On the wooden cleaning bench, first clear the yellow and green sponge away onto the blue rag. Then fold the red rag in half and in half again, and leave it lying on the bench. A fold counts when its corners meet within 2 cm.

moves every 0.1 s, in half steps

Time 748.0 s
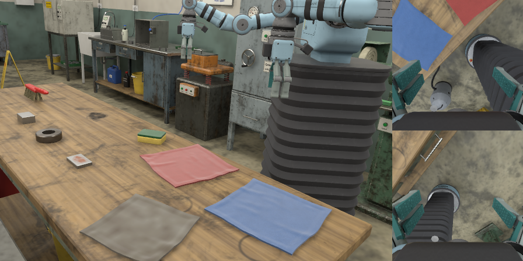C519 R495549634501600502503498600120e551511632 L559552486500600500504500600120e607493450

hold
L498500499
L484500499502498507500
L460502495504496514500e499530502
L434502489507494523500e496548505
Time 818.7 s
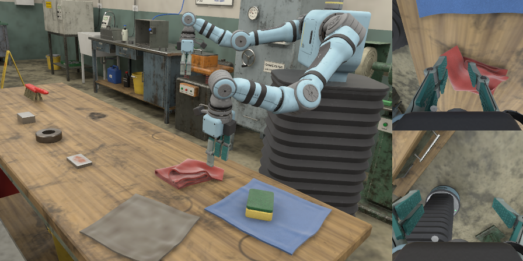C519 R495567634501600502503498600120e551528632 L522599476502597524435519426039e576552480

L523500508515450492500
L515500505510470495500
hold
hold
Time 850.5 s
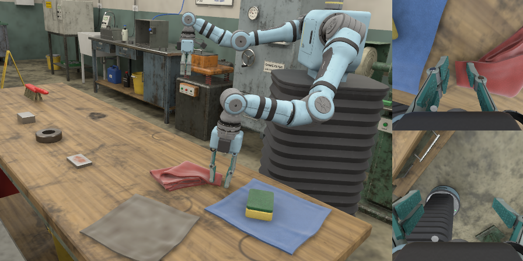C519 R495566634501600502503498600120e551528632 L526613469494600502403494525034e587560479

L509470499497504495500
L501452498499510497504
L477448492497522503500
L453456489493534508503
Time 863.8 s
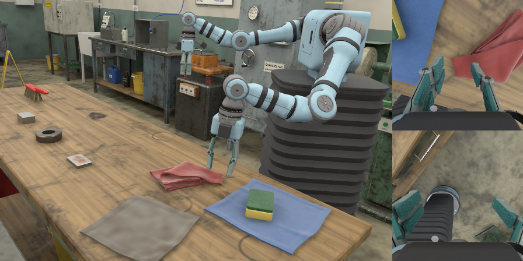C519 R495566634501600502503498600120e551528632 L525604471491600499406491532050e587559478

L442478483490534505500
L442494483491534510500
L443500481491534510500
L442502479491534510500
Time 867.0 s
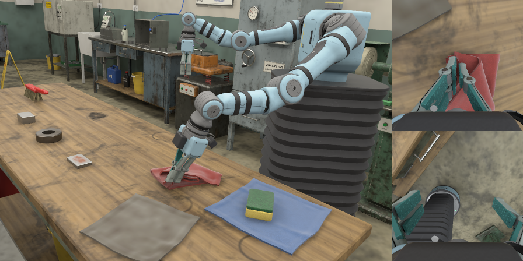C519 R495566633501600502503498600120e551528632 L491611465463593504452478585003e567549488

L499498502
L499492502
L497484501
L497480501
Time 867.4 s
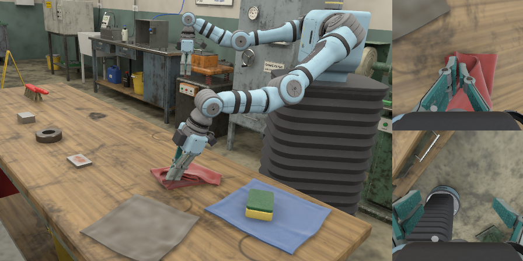C519 R495567634501600502503498600120e551528632 L490609465463593503452478585003e567549487

L497478503
L494482504
L495488503
L497494501
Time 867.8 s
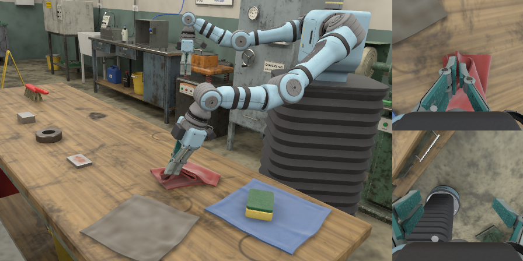C519 R495566634501600502503498600120e551528632 L489605466463593503452478585003e567549487

hold
hold
hold
L502498501508504507500
L504498499514508515500
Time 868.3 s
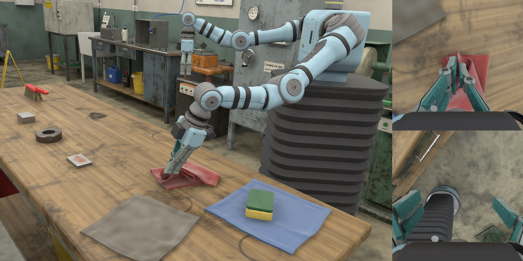C519 R494567634501600502503498600120e551528632 L489605466462592506453475585003e567549486

L505498497516508520500
L507498498520510523500
L507498498520510523500
L505498497518510521500
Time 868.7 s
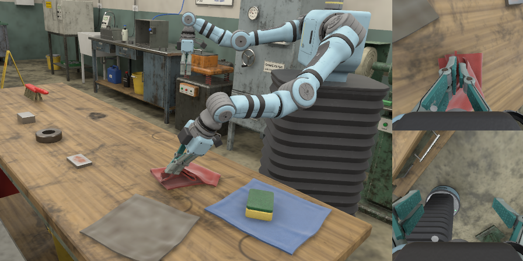C519 R495566633501600502503498600120e551528632 L490605466448583521465457583003e575551481

L504498499515508518500
L504498499512506515500
L503498499506504508500
hold
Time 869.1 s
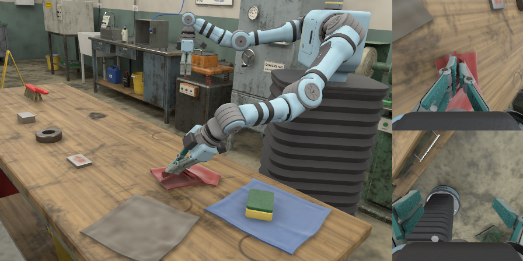C519 R495567634501600502503498600120e551528632 L491605466442576530473447580003e577551478

hold
hold
L502500501497508508500
L504502501492516516500
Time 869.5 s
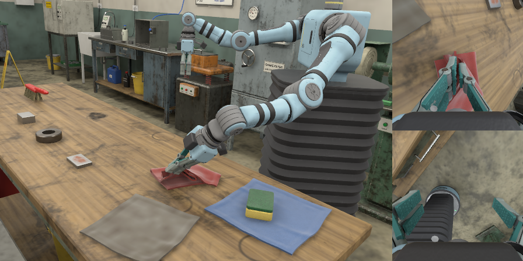C519 R494567634501600502503498600120e551528632 L491605466441574532477447582003e577551478

L502502501489518520500
L502500501489518520500
L504500499491518520500
L504500499491518520500
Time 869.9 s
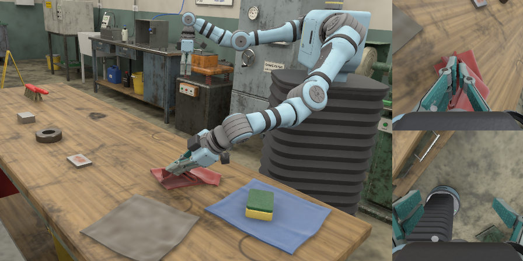C519 R495566634501600502503498600120e551528632 L491605466434566536499452588003e580552477

L502500501492516518500
L502500501493514515500
hold
L500498500499502502500
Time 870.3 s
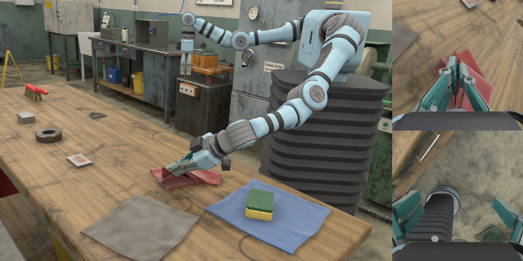C519 R495566634501600502503498600120e551528632 L491605466431562539510456589003e580552477

hold
hold
L500500500499494491500
L499502502500486481500
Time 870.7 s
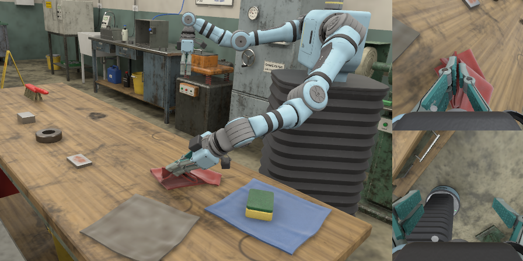C519 R495567634501600502503498600120e551528632 L491605466432563537508456589003e580552477

L499502502499482477500
L499502502499482477500
L500502500499482477500
L498504499497480476500
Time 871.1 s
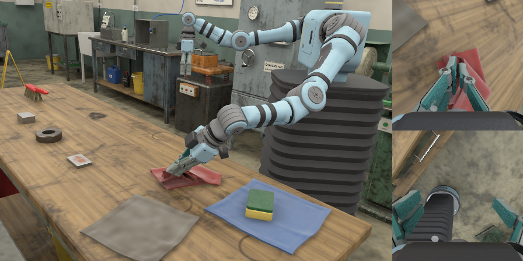C519 R495566634501600502503498600120e551528632 L491605466442577526484457589003e580553478

L497506501496480475500
L499506502496482475500
L497508501495482477500
L497510501494484481500
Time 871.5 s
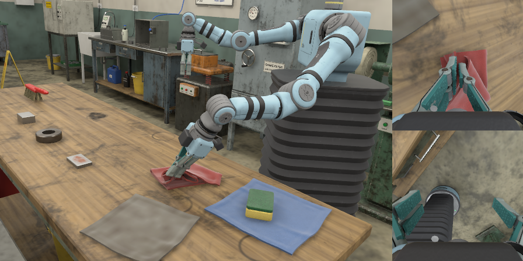C519 R495566634501600502503498600120e551528632 L491607466452586517467464587003e574552482

L499510502493486483500
L499510502490488484500
L499508502491490489500
L498506499492492491510
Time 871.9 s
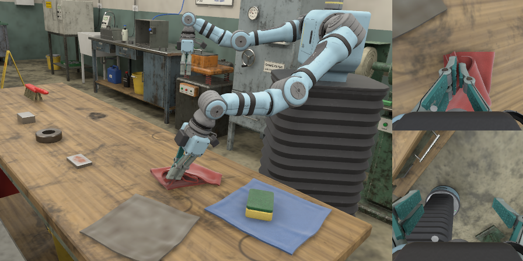C519 R494567634501600502503498600120e551528632 L491609466460591508455473585003e570551486

L501504498490494491500
L502502494489494490521
L504498493485494489500
L504494493481494487511
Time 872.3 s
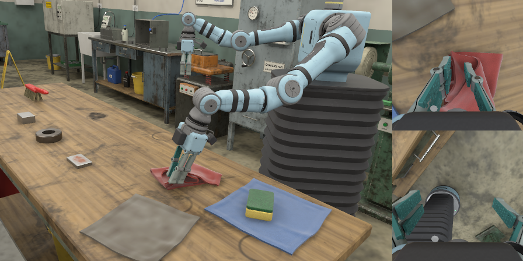C519 R495566634501600502503498600120e551528632 L491610465467594498449484585024e567550489

L504488493482494490500
L504482493487496494508
L496468494499500497500
L487458494508502503500
